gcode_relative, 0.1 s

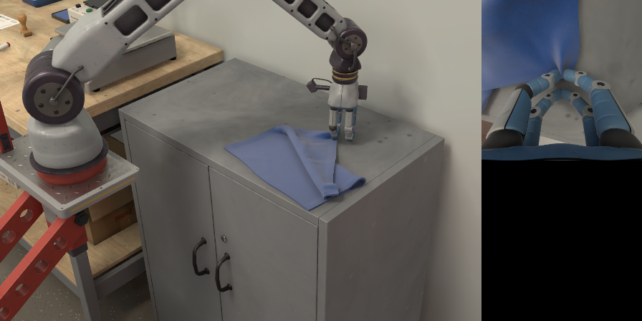R 803 -349 918, 1 0 -100, 88 48 0, 0, tips 18 -7 147, 18 9 146, -18 4 147, -18 -4 147. Base. Camera -314 -1191 1748, 57 62 -54, 71 -70 -5

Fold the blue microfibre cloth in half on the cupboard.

G91 G1 X-3.3 Y3.5 Z11.1 A0.1 B0.1 C2.5 S0.0
